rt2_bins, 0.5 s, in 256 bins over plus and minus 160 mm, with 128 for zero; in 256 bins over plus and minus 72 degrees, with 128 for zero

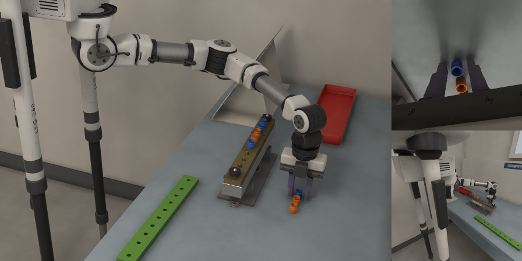R 826 17 16, 1 1 -100, 100 -2 1, 33. Base. Camera 919 -1130 797, -28 83 -47, 94 34 3

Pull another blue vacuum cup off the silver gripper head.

0 127 129 164 128 128 128 179 128 128 128
